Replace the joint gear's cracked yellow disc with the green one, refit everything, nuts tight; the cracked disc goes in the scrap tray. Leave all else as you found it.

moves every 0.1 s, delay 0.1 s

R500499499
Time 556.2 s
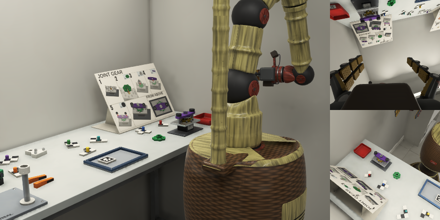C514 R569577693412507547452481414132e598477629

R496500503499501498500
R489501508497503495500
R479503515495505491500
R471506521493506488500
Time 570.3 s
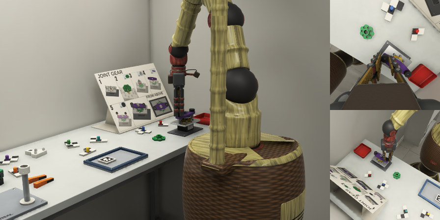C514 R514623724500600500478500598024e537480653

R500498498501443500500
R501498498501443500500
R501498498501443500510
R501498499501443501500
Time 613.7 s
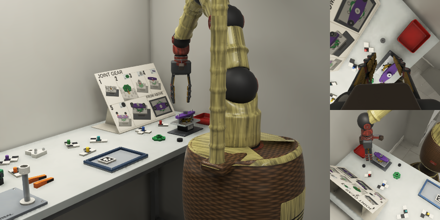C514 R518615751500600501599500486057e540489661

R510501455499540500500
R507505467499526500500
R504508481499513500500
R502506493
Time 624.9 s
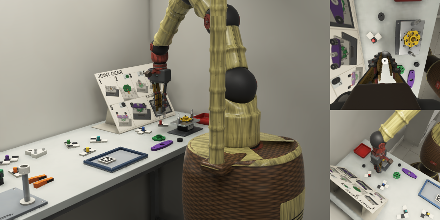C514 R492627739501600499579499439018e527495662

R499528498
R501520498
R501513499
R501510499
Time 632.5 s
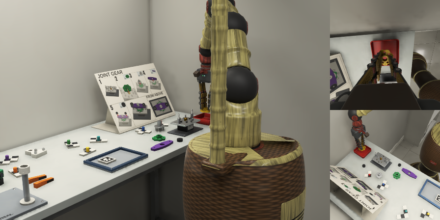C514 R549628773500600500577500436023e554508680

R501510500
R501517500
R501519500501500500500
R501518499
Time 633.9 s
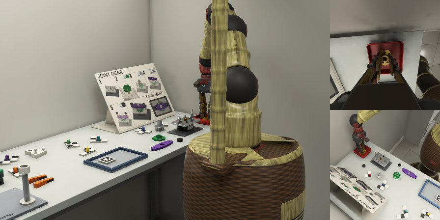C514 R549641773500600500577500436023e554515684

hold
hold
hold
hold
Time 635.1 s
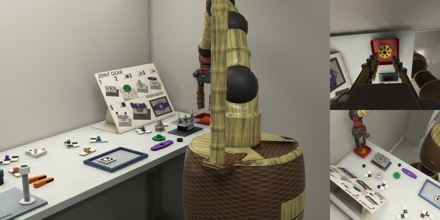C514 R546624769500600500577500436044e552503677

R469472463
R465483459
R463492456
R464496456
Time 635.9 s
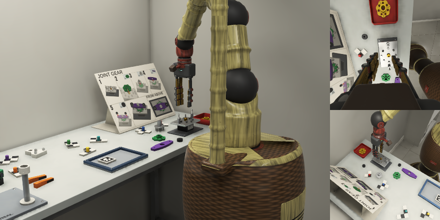C514 R517616735501600501576500435044e540484652

R463499455
R464499456
R464504456
R465510457
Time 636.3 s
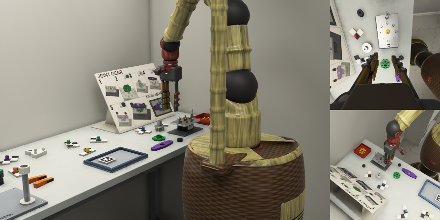C514 R503617718501600501576500435044e536481645

R471520464
R478527473
R489528485
R496521495
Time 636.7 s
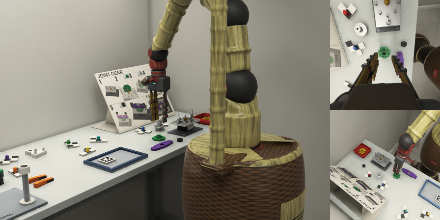C514 R492626705501600500576499435044e529481641

R500511499
R501503499500501501500
hold
hold
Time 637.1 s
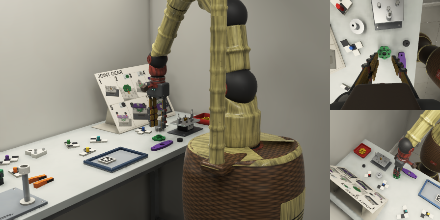C514 R491631704500600500576500435044e527484643

R501505501
R501512503
R501518503
R501520501500500500469
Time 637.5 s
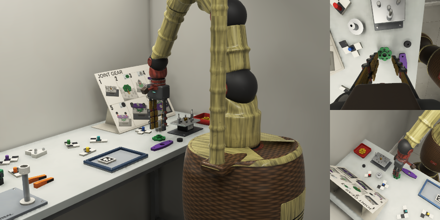C514 R491635706500600500576500435044e526487646

R502519499
R501513499
R501506499
hold
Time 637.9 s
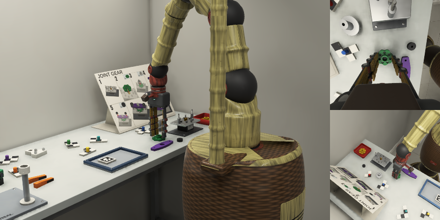C514 R492642706500600500576500435042e524490649

hold
hold
hold
hold
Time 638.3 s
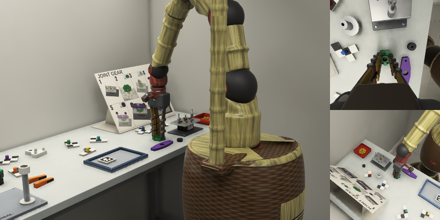C514 R492642706500600500576500435024e524490649

R500491499
R500481499
R501469500
R503461501500499500500
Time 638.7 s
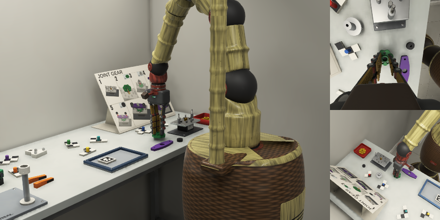C514 R492636706500600500576500435023e526487646

R506454505
R511453509500499500500
R519459517500499500500
R526469524499498500500
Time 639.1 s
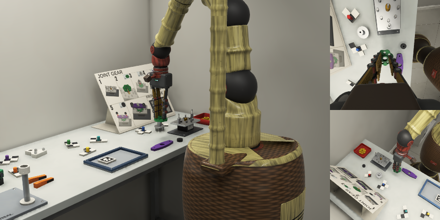C514 R496617710499600501577501436023e533479639

R532482531
R536493534500499499500
R538499535501499499500
R537500533
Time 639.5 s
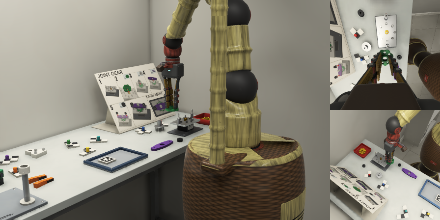C514 R509613722499600499578500437023e537479643

R533504529501499499500
R527508524
R516512514
R506513505
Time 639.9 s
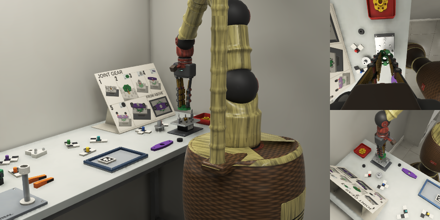C514 R522616734500600499579500438023e542483652

R500508499
hold
hold
hold
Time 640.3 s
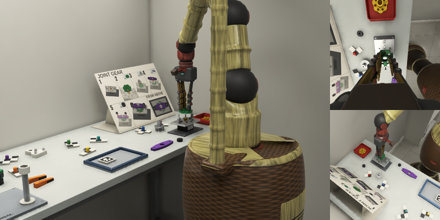C514 R522619735500600500579500438023e542485654

R500504499
R500509500
R500512499
R500511499
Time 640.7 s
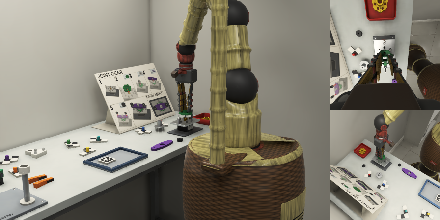C514 R522623735500600500579500438023e542487656

R500511498
R500510498
R500506498
hold
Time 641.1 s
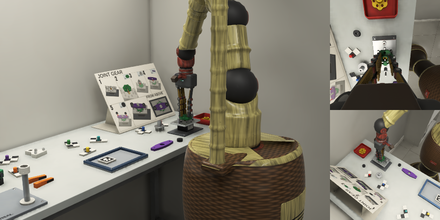C514 R522628735500600500579500438023e541489658

hold
hold
R500502499
R500506499
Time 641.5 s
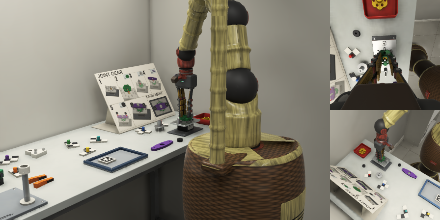C514 R522628735500600500579500438023e541489658

R500505499
hold
hold
R500499498500499501511
hold
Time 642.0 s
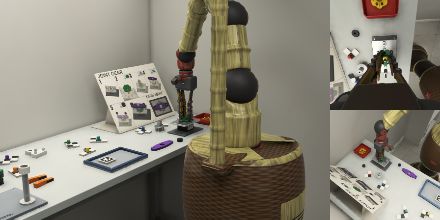C514 R522630735500600500579500438023e541490659

R500499498500500500500
R500499499
hold
hold
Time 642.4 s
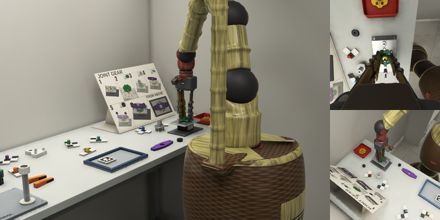C514 R522630735500600500579500439034e541490659

hold
hold
R500490498
R499479498500500500503
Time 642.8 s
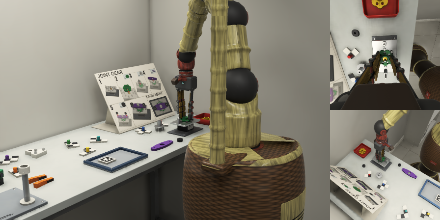C514 R522630735500600500579500439034e541490658

R494468500
R486465500
R469474503
R454487506
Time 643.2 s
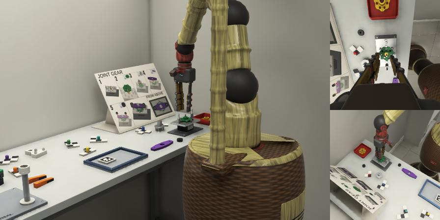C514 R518618735500600500579500438036e539485654

R446501507
R449510506
R461520504
R475529501
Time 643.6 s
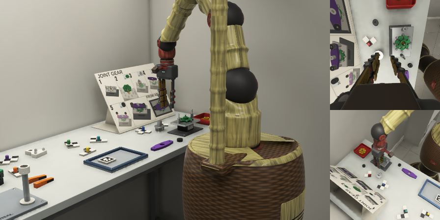C514 R496619739501600499579499439037e529492659

R489529499
R497521499
R500509499
R501502499
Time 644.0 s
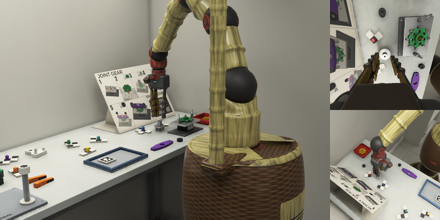C514 R492630739500600499579499439037e526497663

hold
hold
R500506498
R500513498500499500472
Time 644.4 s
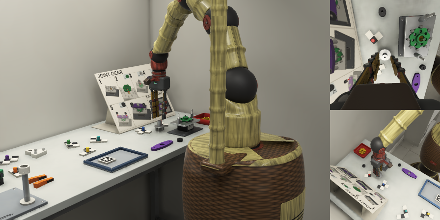C514 R492631739500600500579500439037e526497663

R500516498
R500513499501500500500
R500507499
R500501498
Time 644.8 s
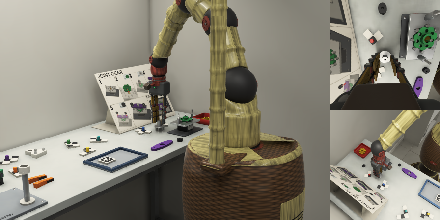C514 R492638739500600500579500439027e525501665

hold
hold
hold
hold
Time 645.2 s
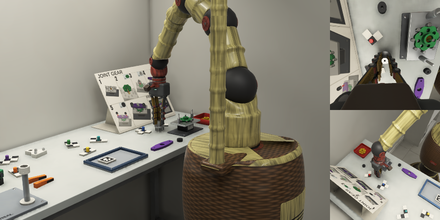C514 R492638739500600500579500439018e525501665

R500490499
R501479498
R502466498
R505458497
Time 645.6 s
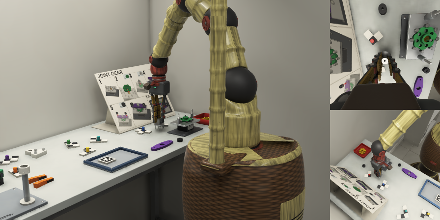C514 R492633739500600500579500439018e526497662

R510452497
R517451497
R529460495
R540473492
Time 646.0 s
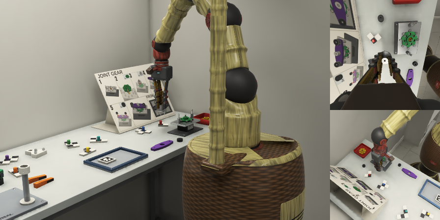C514 R497614738500600501579501439018e533486654

R549488491
R550499492
R540513493
R527522495
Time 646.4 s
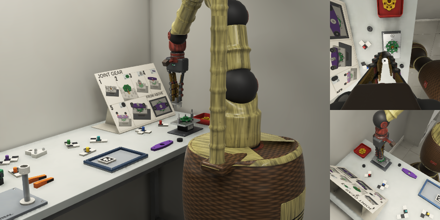C514 R517611735499600500579501439018e542483651

R513524496
R504519497
R500508498
R500501498
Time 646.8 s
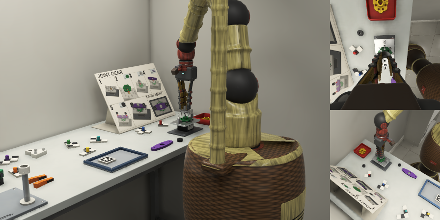C514 R522620735500600500579500439018e542486654

hold
hold
R500502499
R500506500
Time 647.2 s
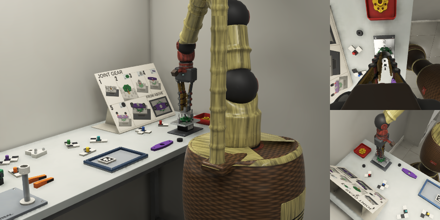C514 R522620734500600500579500439018e542486654

R500508499
R500507499
hold
R500500498
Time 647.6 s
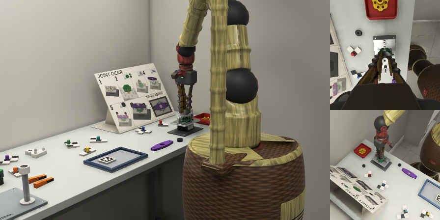C514 R522624735500600500579500439018e542487656

hold
hold
R500500499
R500503499
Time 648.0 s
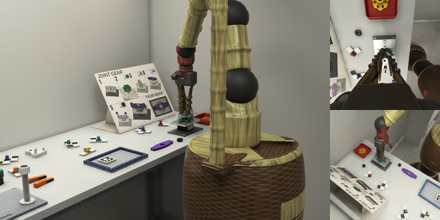C514 R522624735500600500579500439018e542487656

hold
hold
R500501499500500500511
hold
hold
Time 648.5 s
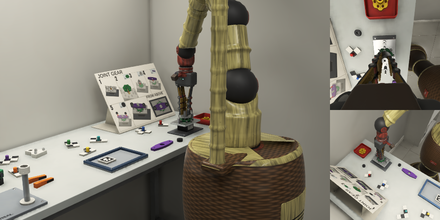C514 R522625735500600500579500439018e541488657

hold
R500498498
hold
hold
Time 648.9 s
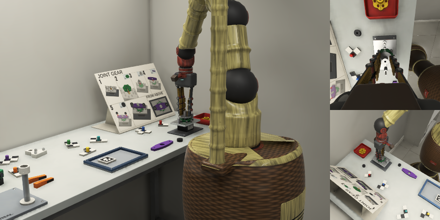C514 R522626735500600500579500439029e541488657

hold
hold
R500490499
R500481497500500500527
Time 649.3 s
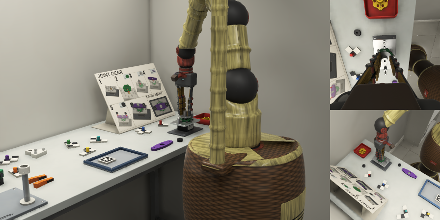C514 R522626735500600500579500439029e542488656

R495475487
R488477474
R482484461
R478492454
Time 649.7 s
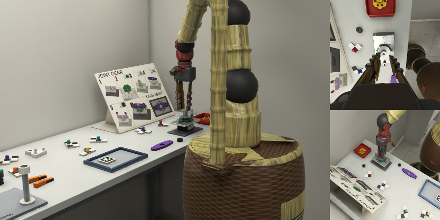C514 R519617728500600501579500439035e541481647

R477498451
R476499452
R477499451
R476498451
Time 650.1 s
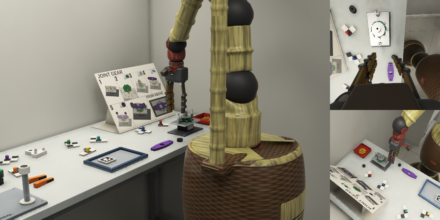C514 R509616708501600501579500439056e539476634

R477500451
R478506453
R481519460
R485533469
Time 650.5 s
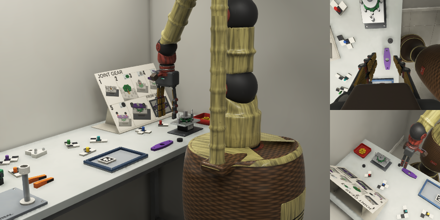C514 R500617690501600501579500439056e537473626

R491541481
R496540491
R499531497
R501521498
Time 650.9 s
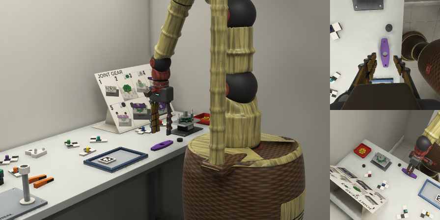C514 R495633681501600500579499439056e530479630

R501510499
hold
hold
hold
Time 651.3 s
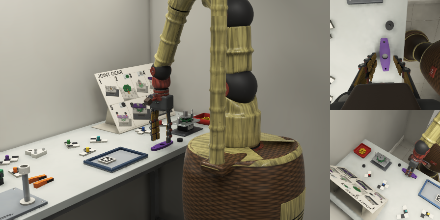C514 R495639681500600500579500439056e528482634

hold
R501499500
R502499501
hold
hold
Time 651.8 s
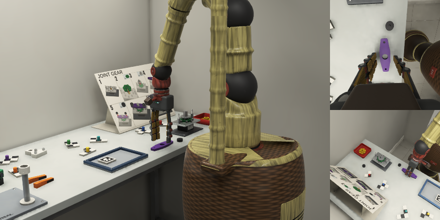C514 R495639681500600500579500439056e528482634

hold
R501504499500499500500
R501509499500499500470
R501511500
R500509501
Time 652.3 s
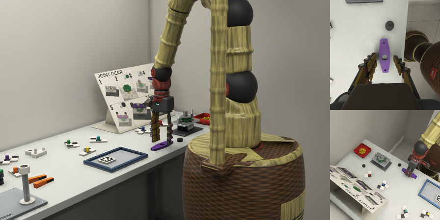C514 R496641681500600500580500440056e527483635

hold
hold
R501498499
hold
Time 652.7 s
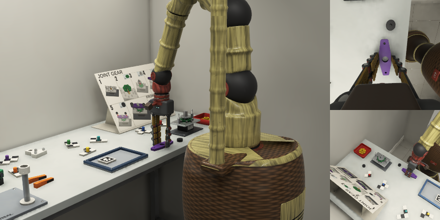C514 R495644681500600500580500440038e526485637

hold
hold
R501490499
R501480500501500501500
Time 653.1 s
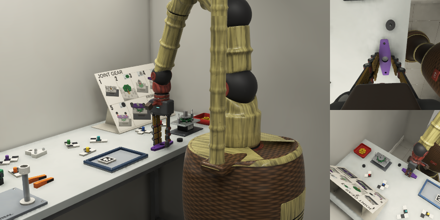C514 R496644681500600500580500440037e526485637

R501467501501500502500
R503458503501500502500
R506452508502500503500
R508452515503500503500
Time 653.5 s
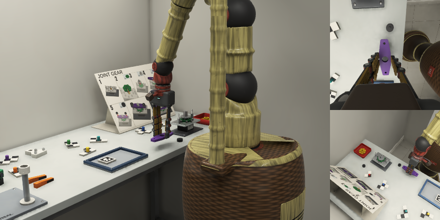C514 R496630682497600502580504440037e535475626

R515462527503500504500
R520474538503500504500
R524487545503500504500
R526495547504501504500
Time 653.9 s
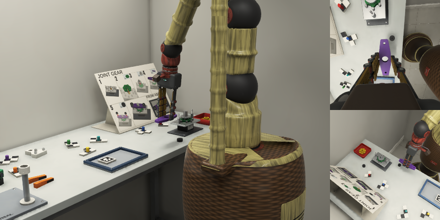C514 R503616694491599506579511440037e542472625

R527499547504501504500
R527498547505500504500
R526498546505500504500
R526499545504501503500
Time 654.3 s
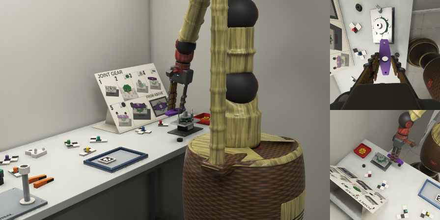C514 R512615712485598510578518440037e545475633

R524500543503501503500
R521501537503500502500
R513506523
R506509510
